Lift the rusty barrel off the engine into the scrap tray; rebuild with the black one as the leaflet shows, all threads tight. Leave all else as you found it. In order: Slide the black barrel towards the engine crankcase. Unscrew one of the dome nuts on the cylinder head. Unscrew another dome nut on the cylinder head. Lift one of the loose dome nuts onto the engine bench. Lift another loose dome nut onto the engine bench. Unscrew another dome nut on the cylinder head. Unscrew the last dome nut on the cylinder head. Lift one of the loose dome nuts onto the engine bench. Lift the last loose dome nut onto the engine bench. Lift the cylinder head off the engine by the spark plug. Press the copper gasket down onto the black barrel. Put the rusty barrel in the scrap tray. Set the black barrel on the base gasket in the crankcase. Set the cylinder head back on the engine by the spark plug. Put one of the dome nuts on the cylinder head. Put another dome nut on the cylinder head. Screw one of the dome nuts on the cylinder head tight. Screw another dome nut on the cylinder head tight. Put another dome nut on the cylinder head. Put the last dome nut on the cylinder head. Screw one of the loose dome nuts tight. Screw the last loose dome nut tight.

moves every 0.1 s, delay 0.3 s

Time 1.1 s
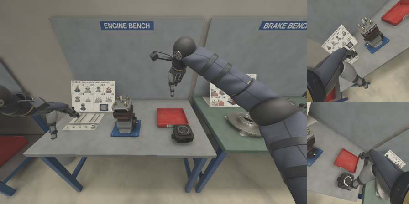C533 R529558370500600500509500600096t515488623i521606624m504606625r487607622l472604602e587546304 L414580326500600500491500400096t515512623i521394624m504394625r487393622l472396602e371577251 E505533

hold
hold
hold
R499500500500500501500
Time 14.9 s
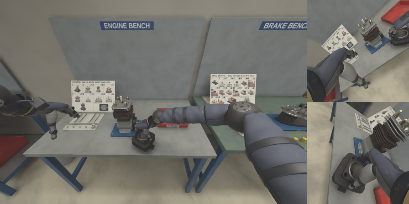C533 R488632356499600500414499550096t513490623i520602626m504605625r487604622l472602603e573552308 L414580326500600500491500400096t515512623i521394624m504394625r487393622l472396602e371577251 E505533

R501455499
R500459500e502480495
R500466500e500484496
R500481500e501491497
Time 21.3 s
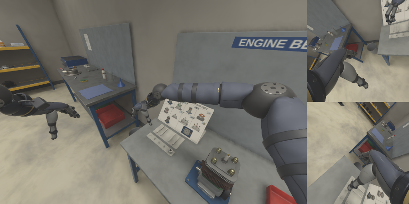C533 R488600356499600499414500550096t515488623i521605625m504606625r487607622l472604602e577536303 L414580326500600500491500400096t515512623i521394624m504394625r487393622l472396602e370577249 E505533

R502500501 L502500501 B500500462
R503501503 B500500451
R503501502 B500500442
L502499500 B500500435
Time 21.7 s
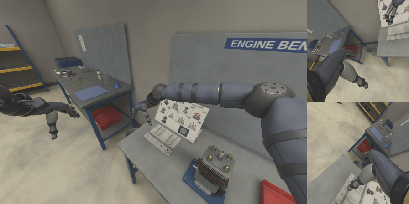C533 R489599356500600500414500550096t515488623i521605625m504606625r487607622l472604602e577536307 L414580326500600500491500400096t515512623i521394624m504394625r487393622l472396602e371577250 E505533

B500500430
R501499499 B500500427
B500500425
B500500425
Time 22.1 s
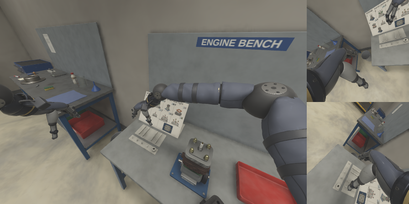C533 R489600356499600500414500550096t515488623i521605625m504606625r487607622l472604602e575536307 L415580326500600500491500400096t515512623i521394624m504394625r487393622l472396602e370577247 E505533

B500500428
B500500434
B500500441
B500500450
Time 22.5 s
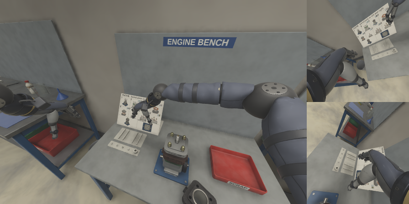C533 R489600356499600500414500550096t515488623i521605625m504606625r487607622l472604602e575536306 L415580326500600500491500400096t515512623i521394624m504394625r487393622l472396602e369576247 E505533

L499500499 B500500460
R498500499 B500500472
L499500499 B500500484
R498499499 L498500498
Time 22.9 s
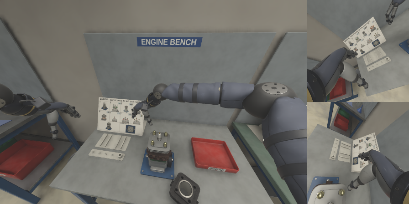C533 R489600356499600500414499550096t515488623i521605625m504606625r487607622l472604602e576536306 L415580326500600500491500400096t515512623i521394624m504394625r487393622l472396602e370576249 E505533

hold
hold
hold
hold
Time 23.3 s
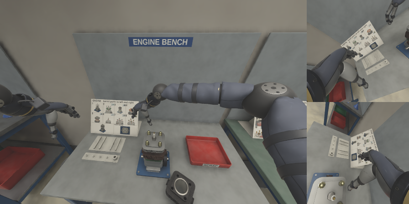C533 R488600356499600500414499550096t515488623i521605625m504606625r487607622l472604602e577536305 L414580326500600500491500400096t515512623i521394624m504394625r487393622l472396602e370577251 E505533

hold
E500512
E499533
E498551
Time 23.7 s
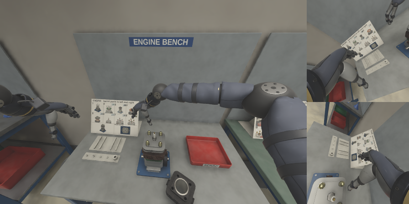C533 R488600356499600500414499550096t515488623i521605625m504606625r487607622l472604602e577536305 L414580326500600500491500400096t515512623i521394624m504394625r487393622l472396602e371577251 E505533

E498550
hold
hold
hold
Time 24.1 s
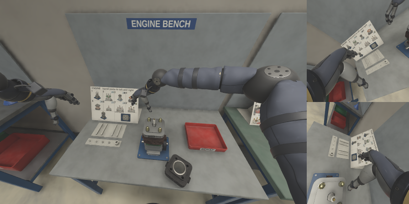C541 R488596357499600500413499550096t515488623i521605625m504606625r487607622l472604602e577533306 L414577327500600500491500400096t515512623i521394624m504394625r487393622l472396602e371574251 E505541

hold
hold
hold
hold
hold
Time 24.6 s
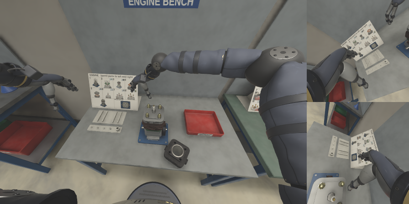C546 R487595358499600500413499550096t515488623i521605625m504606625r487607622l472604602e577531307 L414575327500600500491500400096t515512623i521394624m504394625r487393622l472396602e370572252 E505546

Li499500500m500513500r500505501
Li496500500m500539491r500528499l501515506
Li495500500m501556468r501560478l505546502
Li495500500m502546454r502559452l507563478
Lm502523460r504535447l506547454
Lr502508466l504519457
Ll500500479
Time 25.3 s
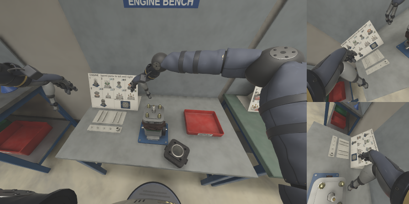C546 R487595358499600500413499550096t515488623i521605625m504606625r487607622l472604602e577531307 L414575327500600500492500400083t515512623i518394624m504433615r486425619l473415609e370572252 E505546

Ll500499493
Lm500500499
Ri499501499m500493500r500498500
Ri497501499m500467494r500479501l501492504
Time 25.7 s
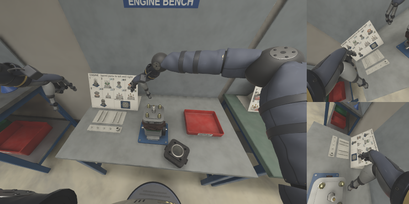C546 R487595358499600500413499550096t515488623i521605625m504606625r487607622l472604602e577531307 L414575327500600500492500400072t515512623i515395624m506456575r490460567l479461562e370572252 E505546

Ri495501499m501444473r501447486l504463506
Rm502449457r503438457l507439486
Rm500472460r503459447l506446460
Ri498504498m500491475r502486460l503473456
Rm501498490l501495471
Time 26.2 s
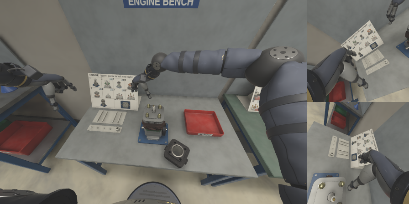C546 R487595358499600500413499550084t515487623i518602625m505572618r487582622l473592608e577531307 L414575327500600500491500400072t515512623i515395624m506456574r490460566l478461560e370572252 E505546

Rm501499495r500500495
Rl501500496
hold
Rl500500499
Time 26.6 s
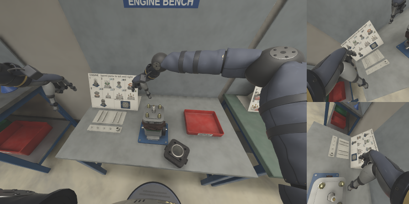C546 R487595358499600500413499550070t515488623i516601625m505544576r490540568l478539565e577531307 L414575327500600500491500400072t515512623i515395624m506456574r490460566l478461560e370572252 E505546

Rl500500499
hold
R504500498499505502500t500506501i500494500 L506501500500500499500t500494502i500512502
R514500496498517505500t500512501i500489500 L519504501499502497500t500488502i500517502
R521500494497525507500t500515501 L530506502499503496500t500489501i500515501
R520499493497523507500t500513500i500490499e510470485 L533506502500503496500t500489500i500511500
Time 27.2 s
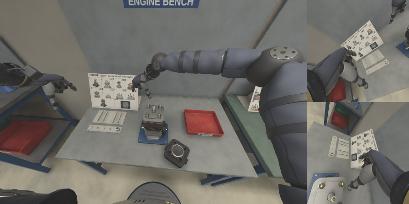C546 R488595357499600500414499551069t515488623i515601625m506543574r490540566l479539560e577531307 L414575327500600500492500400071t515512623i515395624m506456574r490460566l478461560e370572252 E505546

R517500494498519506500t500513500i500488500 L532506502500503496500t500491500i500511500
R515500495498519506500t500513500i500487500e507483490 L529507502499502495500t500490500i500511500e498426487
R518500494497523507500t500513500i500487500e514492492 L534508502499502494500t500489500i500511500
R522500493496527508500t500511500i500488500e518497492 L545510504499504493500t500491500i500512500
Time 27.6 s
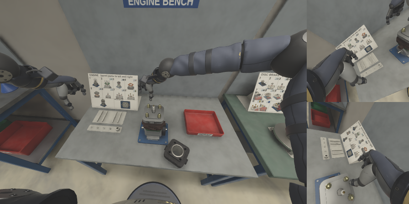C546 R495594355489599498435494576046t515504624i515587625m506543574r490540566l479539560e582521302 L426578328505600499487499401048t515498625i515414626m506456574r490460566l478461560e368563252 E505546

R525501492496529509500t500509500i500490500e520501493 L551511505499504492500t500491500i500506500
R525501493496531509500t500508500i500496500e520504494 L552512504499504492500t500491500i500506500
R524501492496531509500t500499500e518505495 L551512504499505492500t500490500i500504500
R522501491497531509500t500504499i500493499m500500499r500500499l500501499e514505496 L550512504499505492500t500500499i500504499
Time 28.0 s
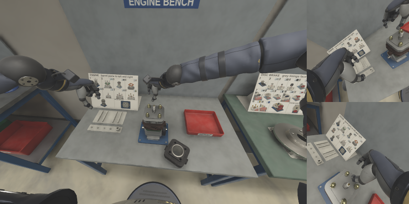C546 R503595352477597500467492594023t515519624i515571625m506543574r490540566l479539560e588516298 L443582329513599496483498402029t515486625i515429626m506456574r490460566l478461560e372530251 E505546

R520504492497529509500t500503500i499498500m500501500e509506498 L550511503499504492500t500495498i501508498m500500499r500500498l501500499
R518510493496526508500t500505499i500497499e506509501 L551511503499504491500t500495500i500501500m499500500r500500499
R512518495497516505500t500500501i500502500m500500501e502512505 L551511504499504491500t500494499i500504499m500500499l500500499
R506523498499506502500t500501500i500498500e500514507 L550512505499504492500t501491498i501507498m500500497r500499498l500499498
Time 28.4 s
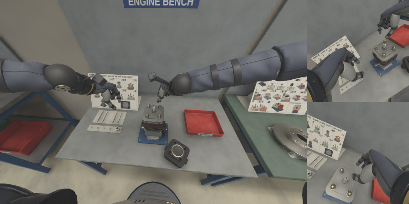C546 R513595349465593509514496599015t515524624i515565625m506543573r490540566l479539560e596519296 L466587331523597492476498403019t515479624i515434625m506456574r490460566l478461560e384514266 E505546

R502518500t501506499i501493499m500500498r500500499l501500499 L548516504499505492500t500499500i500497500m500500501r500500501l500500501
R500507500t500501500i499501501m499500500r500500501l500500501 L544520504499504492500i499495501
Rm500500501r500500501 L530523502500502495500m500500502
Ri499505501 L513524500
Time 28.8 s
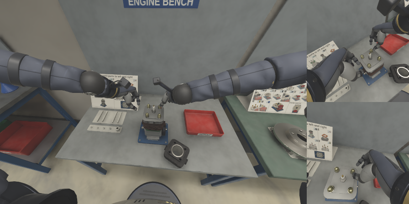C546 R518603347461591513534500594013t515526624i515565625m506543574r490540565l478539559e598524297 L488593332533594488470499405007t516470623i516440624m506456572r490459564l479461558e397511284 E505546

L503517500501500498500
hold
R500500500
hold
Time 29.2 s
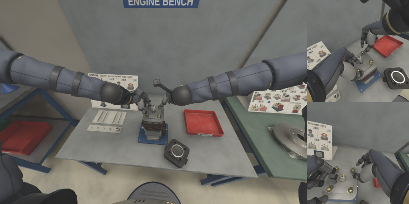C546 R518604347461591513534500594013t515527624i515566626m506543575r490540566l478539560e597525298 L499603332537592486466499406013t515473624i515434625m506456574r490460566l479461560e403520297 E505546

hold
hold
R501508500 L501508500
R502516499 L502517500
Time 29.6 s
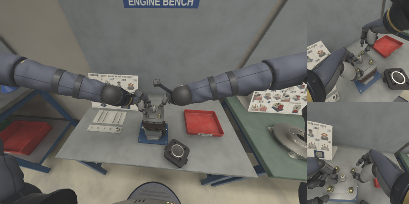C546 R518604347461591513533500594013t515527624i515566626m506543575r490540566l478539560e598525298 L499604333539591487466500406013t515473624i515434625m506456574r490460566l479461560e403522298 E505546

R502519499 L502519500
R501517499 L500516499
R495510493e492504505 L494509493
R487502488 L487502488e489500491
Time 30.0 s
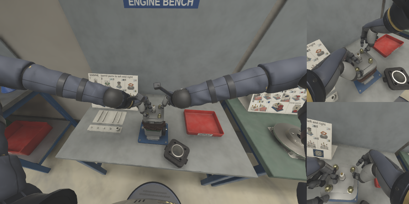C546 R518608347461591513533500594013t515527624i515566626m506543575r490540566l478539560e598527299 L499608333538591486466500406013t515473624i515434625m506456574r490460566l479461560e403526300 E505546

R479499496 L479500496e490490487
R476499508500500500500 L477500509i500502500e493489488
R484500518i501493499 L487500519i500507499e502490497
R501500521 L503500522i500505499e515493509
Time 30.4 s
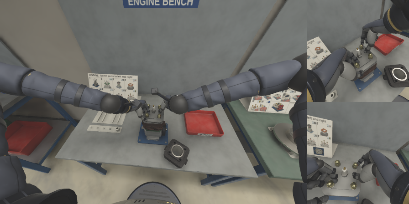C546 R515612345462591514534500594015t515527624i514571626m506543575r490540566l478539560e595530301 L496611330539591486466500406016t515473624i515428626m506456574r490460566l479461560e400529299 E505546

R518500513t503498501i500499500 L520500513i500501500e520497515
R530500502 L529499501e521504516
R525499489 L524498489e511506510
R516499483t495506499 L516499480500501500500t509495501e502508505
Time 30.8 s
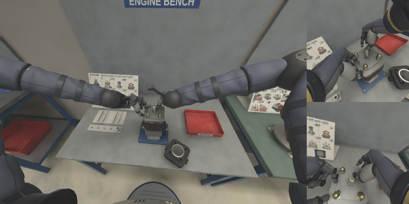C546 R513612352462592513534500594012t514527624i515566625m506543575r490540566l478539560e592530303 L495612337539591486466500406013t515473624i515434625m506456574r490460566l479461560e403525299 E505546

R501499482t496508498 L502500481t511491500e491507497
R485500485t499502499 L487500485t503497500
R474500496 L475500496
R472500508 L472500508t499501500
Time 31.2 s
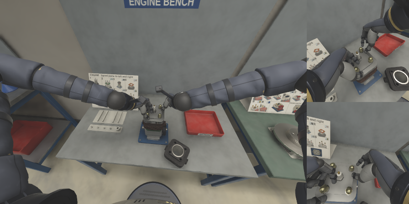C546 R520611347461591514534500594014t515526625i515567626m506543575r490540566l478539560e599530300 L501611332538592486466500406014t514474625i515434625m506456574r490460566l479461560e406527303 E505546

R481500517e484501507 L482501519500499500500
R499500521i501494499e496500501 L500500521i500505499
R516499515t503497501i500499499e511499495 L518500514i500501500
R529500504e523499490 L529499503
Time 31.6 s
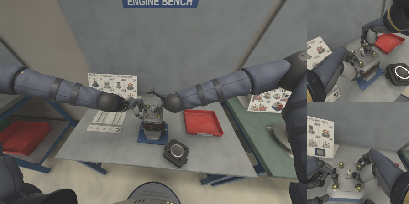C546 R511612347462591514534500594012t512529624i515569626m506543575r490540566l478539560e591531303 L491612333538591486466500406014t516473624i515431626m506456574r490460566l479461560e398527297 E505546

R526500492 L525499492
R518499485t496505499 L517499482
R504500482t496508499 L505500480t511492500
R488500483t499503500 L491500482t505495500
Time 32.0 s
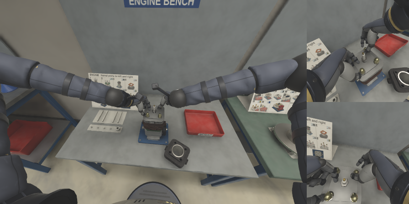C546 R518611351461591513533500594020t519520625i515566625m506543575r490540566l478539560e596530301 L499611337538592486466500406019t504479624i515433626m506456574r490460566l479461560e406525301 E505546

R475500493e477498510 L477500494t501499500
R471500506 L471500506
R479500517i501497500 L480501517
R496501521t500499500i501493500 L497500521i499506499
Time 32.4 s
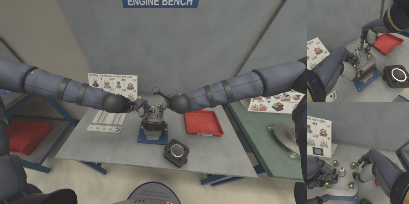C546 R516611344461591514534500594013t515527625i515567625m506543575r490540566l478539560e596531300 L497611330538592486466500406013t516472624i515433626m506456574r490460566l479461560e401528301 E505546

R513499516t504497500i500498500 L515499516
R527500506e517498492 L527499506i500501500
R526500493e520496490 L526499494
R520499486t496504499e518497490 L519499483
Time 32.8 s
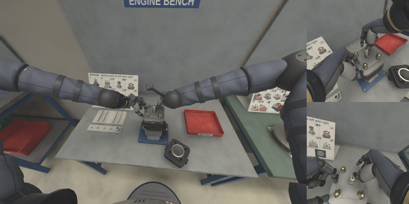C546 R512611351462591513534500594012t514528625i515567626m506543575r490540566l478539560e592531303 L494611337539591486466500406013t516473624i515433626m506456574r490460566l479461560e401526298 E505546

R507499482t495508499e506499496 L508500479t511492500
R491500482t498504500e493499503 L493500481t506494500i500499500
R477500492t500501500e479501510 L478500492t501499500
R470500504e475502512 L470500504
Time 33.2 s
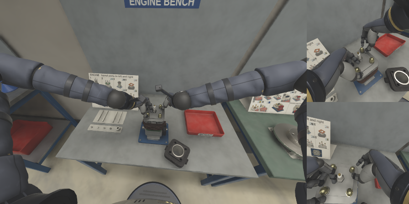C546 R520611348462591514534500594015t516525624i515566625m506543575r490540566l478539560e599530300 L501611334538591486466500406015t513475625i515435626m506456574r490460566l479461560e407526303 E505546

R478500515e482502508 L479501517t499501500
R493501520t500499500i501494499e493502503 L494500521i500506499
R511499517t503497501 L512499517
R524499509 L524499508
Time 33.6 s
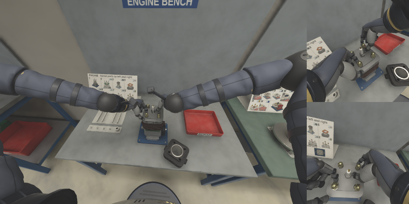C546 R511611347462591514534500594013t513529624i514570626m506543575r490540566l478539560e592530302 L492611332538591487466500406014t516473624i515430626m506456574r490460566l479461560e398527297 E505546

R526500496 L526500496
R522500486 L522499485
R511500481t495507498e509496494 L511500478t510493500
R495500481 L496500480t508492499i500499500
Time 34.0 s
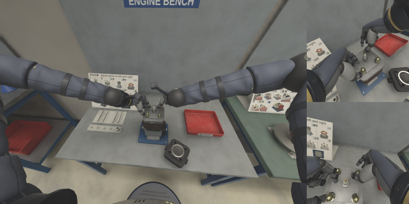C546 R516611352461591513533501594018t519522625i515567625m506543575r490540566l478539560e594531302 L497611338538592486466500406018t507478624i515433626m506456574r490460566l479461560e404525301 E505546

R479500491t499501500 L480500490t502498500
R470500503 L471499502t500501500
R476500514 L477500515
R489500519t501500500e489499504 L490501521i500507499
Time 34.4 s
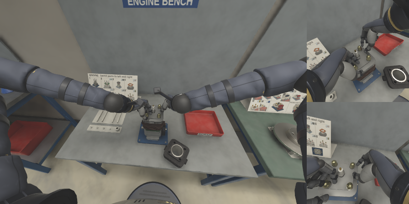C546 R517611345461591514534500594012t515528624i515567625m506543575r490540566l478539560e597530300 L498611330538592486466500406012t516472624i515434625m506456574r490460566l479461560e402528301 E505546

R508499517 L509499518
R522499510 L523499510i500501500
R527500499 L527500497
R524500488 L523499486
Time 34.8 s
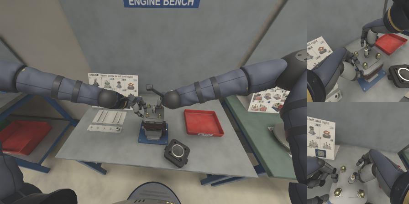C546 R512611351462591513533500594012t514528624i515567625m506543575r490540566l478539560e592531303 L493611336539591486466500406013t515473624i515433626m506457574r490460566l479461560e400526297 E505546

R513499482t494506499 L513499479t510494501
R497500480t496506499e496497501 L499499479t508491500
R481501488t499502500e480498509 L482501488t502497500
R471500500t501500500e474501512 L471501501t500500499
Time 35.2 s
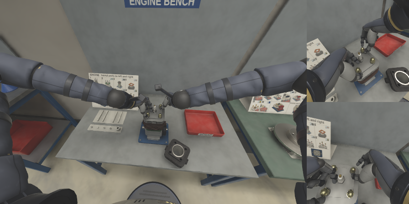C546 R520611349462591514534500594015t516525625i515567625m506543575r490540566l478539560e599531300 L501611334538591486466500406016t512477624i515435625m506457574r490460566l479461560e407526303 E505546

R477500511e483501508 L478500512t499501500
R488500516 L489500517t499501500
R498500511i501496500 L499499511i500503499
R502499504i500499500
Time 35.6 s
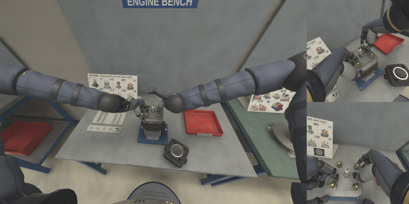C546 R512611346462591514534500594015t514527624i514572626m506543575r490540566l478539560e593530302 L493611331538591487466500406015t516472624i515428626m506456574r490460566l479461560e398528298 E505546

hold
hold
L506502498500505500500
L514503496500509500500
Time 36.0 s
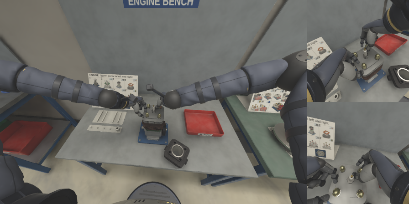C546 R511611350461591513534500594013t515527624i515566625m506543575r490540566l478539560e591531303 L492611335538591486466500406013t515473624i515434625m506456574r490460566l479461560e399526297 E505546

L512502497500506500500
L505501498500502500500
R500500499
hold
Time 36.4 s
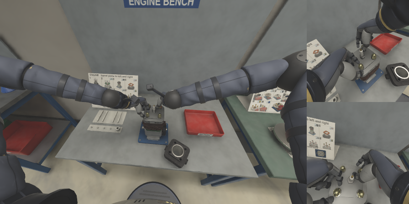C546 R511611350462591514534500594013t515527624i515566625m506543575r490540566l478539560e592531303 L496612334537591483459500409013t515473624i515434625m506456574r490460566l479461560e403525299 E505546

R499500500
hold
Lt500495500i500504500
hold
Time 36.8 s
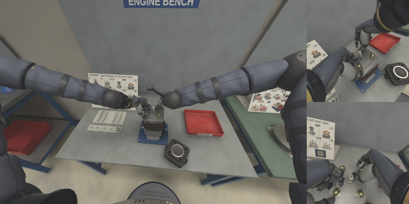C546 R511611350462591514534500594013t515527624i515566625m506543575r490540566l478539560e592531303 L497612334537591483458500409013t515473624i515434625m506456574r490460566l479461560e404525300 E505546

hold
Lt500501500i500504500
hold
Li500504500
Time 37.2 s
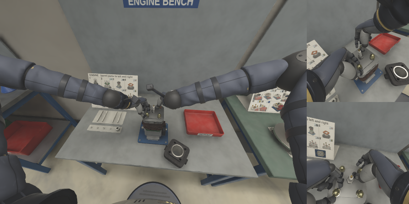C546 R511611350461591514534500594013t515527624i515566625m506543575r490540566l478539560e591531303 L496612334537591483458500409008t515470625i515437625m506456574r490460566l479461560e403525300 E505546

Li501504500
Lt500491498i501507498r500500499l500500499
Lt502475492i504521491m500500497r500500497l500500498
Lt505463483i507533481l501500497
Lt505461480i507536478m500500497r500500497
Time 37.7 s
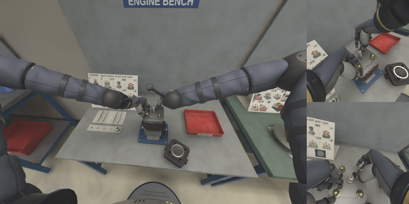C546 R511611350461591514534500594013t515527624i515566625m506543575r490540566l478539560e591531303 L496612334537591483458500409008t515471625i516440626m506456574r490460566l479461560e403525300 E505546

L500499500t505461480i507537478m500500497r500500497l501499497
L500499500500496500500m500500497r500500497
L500500499500489500500m500500497r500500497l500500498
L499500499500481500500m500500497r500500497l500500498
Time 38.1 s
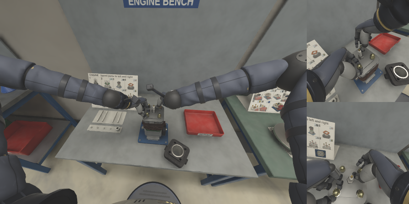C546 R511611350462591514534500594013t515527624i515566625m506543575r490540566l478539560e591531303 L496612334537591483458500409003t515467624i516442625m506456571r490460563l479461557e403525300 E505546

L499500499500476500500e504509507
L499500499500473500500t508462480i508537477m500500497r500499497l500499498e514501511
L499499499500473500500e521498513
L500499499500475500500m500500497l500499498e525496514
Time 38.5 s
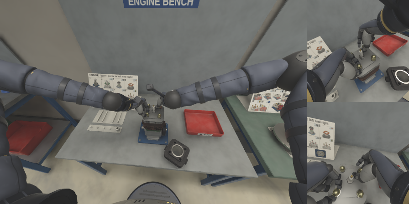C546 R511611350462591514534500594013t515527624i515566625m506543575r490540566l478539560e591531303 L497612333539591489473500404002t513467624i516442625m506456568r491460560l479461554e401530301 E505546

L499499499500480500500m500499498r499499499
L499499499500488500500e515496507
hold
Lm500500499r500498499l500499499
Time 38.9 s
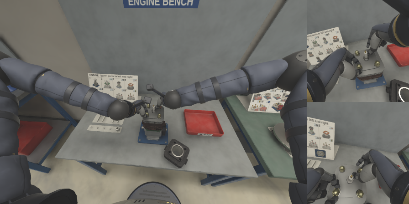C546 R511611350461591514534500594013t515527624i515566625m506543575r490540566l478539560e591531303 L496612333540591505513500401003t513467624i516442625m507456565r491459557l479459552e409530306 E505546

hold
hold
Lt504479492i503520491
L499498500t500499500i500500501m500500501r500501500l500501501
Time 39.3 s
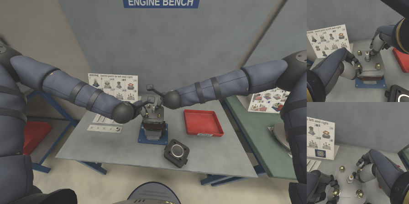C546 R511611350461591514534500594013t515527624i515566625m506543575r490540566l478539560e591531303 L496612333540591509523500403003t513467624i516442625m507455563r490458556l478459551e413529308 E505546

Lt500501500i500499500
Lt500502500i500497500
Lt500503499i500497499
L500500500t501507500i500492500m500500502r500501502l501500502
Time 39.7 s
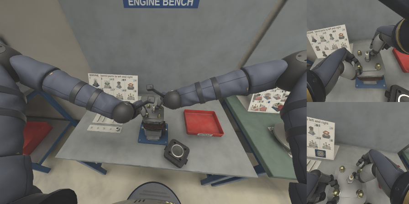C546 R511611350461591514534500594013t515527624i515566625m506543575r490540566l478539560e591531303 L496612333540591509523500403006t513469624i516441626m507455563r490458556l478459551e413529308 E505546

Lt501507500i499492500m500502504r500501504l501500503
Lt501505500m500501503l500501503
Lt501498500i499500500m500501509r500501508l501502507
L500500500500507500500t501494500i500504500m500500507l501501505
